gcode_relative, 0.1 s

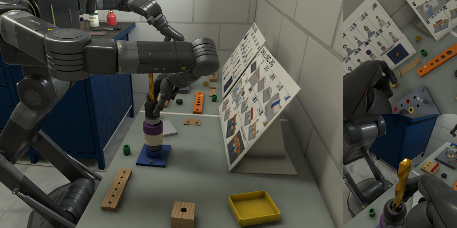R 439 -247 975, -44 -17 -88, -38 92 1, 52, tips 15 13 125, 24 81 126, 6 80 125, -10 40 66, -22 39 60. L 433 274 970, 0 -1 -100, -100 0 0, 33, tips 15 -14 108, 16 -80 109, 6 -44 74, -10 -41 66, -22 -40 60. Base. Camera 595 -978 1334, -13 88 -46, 99 14 -1

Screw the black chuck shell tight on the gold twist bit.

T1 G91 G1 X-0.3 Y-0.6 Z0.0 A0.0 B0.0 C0.0 S52.6
T2 G91 G1 X-0.5 Y-0.5 Z0.4 A0.0 B0.0 C0.0 S32.8
